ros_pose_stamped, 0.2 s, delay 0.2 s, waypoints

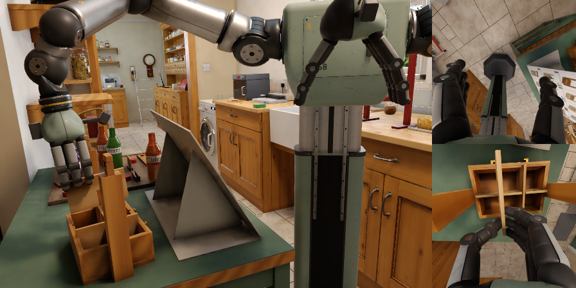R 487 -570 1013, 0 11 -99, 71 70 8, 0, tips 0 -10 144, 23 7 146, 0 7 146, -23 7 146. L 484 -42 1176, 0 0 -100, 0 -100 0, 126, tips 0 76 145, 23 -74 147, 0 -74 147, -23 -74 147. Base. Camera 1036 -131 1227, -95 -23 -23, -22 97 -5
right_pose: {position: {x: 0.4869, y: -0.5695, z: 1.0133}, orientation: {x: -0.383, y: -0.922, z: -0.053, w: 0.020}}
right_gripper: {position: 0.0000}
right_thumb: {thumb_x: 0.0000, thumb_y: -0.0103, thumb_z: 0.1439}
right_index: {index_x: 0.0230, index_y: 0.0074, index_z: 0.1461}
right_middle: {middle_x: 0.0000, middle_y: 0.0070, middle_z: 0.1462}
right_ring: {ring_x: -0.0230, ring_y: 0.0066, ring_z: 0.1465}
left_pose: {position: {x: 0.4838, y: -0.0418, z: 1.1756}, orientation: {x: -1.000, y: 0.000, z: 0.001, w: 0.001}}
left_gripper: {position: 0.1261}
left_thumb: {thumb_x: 0.0000, thumb_y: 0.0758, thumb_z: 0.1449}
left_index: {index_x: 0.0230, index_y: -0.0741, index_z: 0.1465}
left_middle: {middle_x: 0.0000, middle_y: -0.0741, middle_z: 0.1465}
left_ring: {ring_x: -0.0230, ring_y: -0.0741, ring_z: 0.1465}
base: {forward: 0.0000, left: 0.0000, turn_left: 0.000}

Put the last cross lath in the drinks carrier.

right_pose: {position: {x: 0.4869, y: -0.5695, z: 0.9953}, orientation: {x: -0.383, y: -0.922, z: -0.053, w: 0.020}}
right_thumb: {thumb_x: 0.0000, thumb_y: 0.0177, thumb_z: 0.1269}
right_index: {index_x: 0.0230, index_y: -0.0082, index_z: 0.1386}
right_middle: {middle_x: 0.0000, middle_y: -0.0096, middle_z: 0.1379}
right_ring: {ring_x: -0.0230, ring_y: -0.0098, ring_z: 0.1381}
left_pose: {position: {x: 0.4837, y: -0.0415, z: 1.1751}, orientation: {x: -1.000, y: 0.000, z: 0.000, w: 0.000}}
base: {forward: 0.0000, left: -0.0001, turn_left: -0.001}
